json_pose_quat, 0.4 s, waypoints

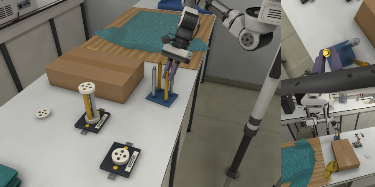R 461 358 133, 5 50 -86, 99 -11 0, 15. Base. Camera 104 1039 634, 47 -64 -61, -81 -58 -1
{"arm": {"position": [0.461, 0.358, 0.133], "rotation": [0.177, -0.718, -0.645, -0.195], "gripper": 0.015}, "base": [0.000, 0.000, 0.000]}

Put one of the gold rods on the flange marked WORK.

{"arm": {"position": [0.459, 0.362, 0.166], "rotation": [0.178, -0.715, -0.648, -0.193], "gripper": 0.000}}
